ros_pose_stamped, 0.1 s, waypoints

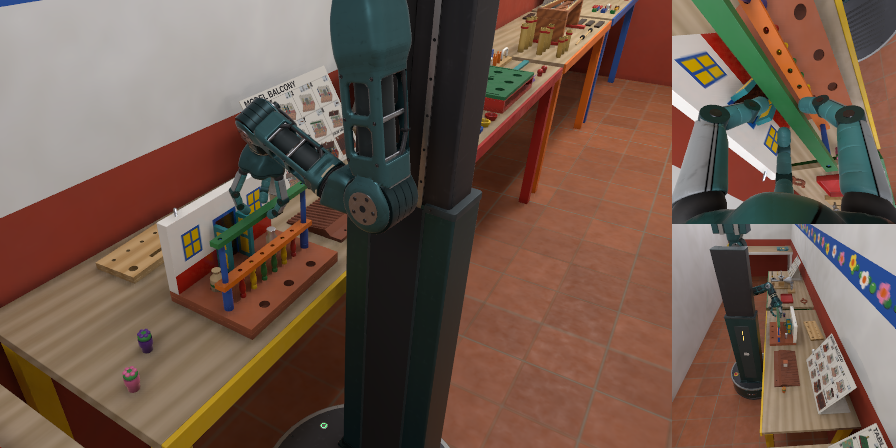R 12 -279 207, -1 -18 -98, 84 53 -10, 43, tips 0 -30 153, 26 15 153, -26 15 153. Base. Camera 698 449 774, -67 -52 -53, -61 79 0
pose: {position: {x: 0.0118, y: -0.2789, z: 0.2073}, orientation: {x: 0.479, y: 0.873, z: -0.080, w: 0.040}}
gripper: {position: 0.0431}
thumb: {thumb_x: 0.0000, thumb_y: -0.0297, thumb_z: 0.1528}
index: {index_x: 0.0257, index_y: 0.0148, index_z: 0.1526}
middle: {middle_x: -0.0262, middle_y: 0.0151, middle_z: 0.1528}
base: {forward: 0.0000, left: 0.0000, turn_left: 0.000}

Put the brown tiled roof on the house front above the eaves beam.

pose: {position: {x: 0.0117, y: -0.2788, z: 0.2074}, orientation: {x: 0.479, y: 0.873, z: -0.081, w: 0.037}}
gripper: {position: 0.0495}
thumb: {thumb_x: 0.0000, thumb_y: -0.0347, thumb_z: 0.1528}
index: {index_x: 0.0308, index_y: 0.0179, index_z: 0.1526}
middle: {middle_x: -0.0302, middle_y: 0.0171, middle_z: 0.1526}
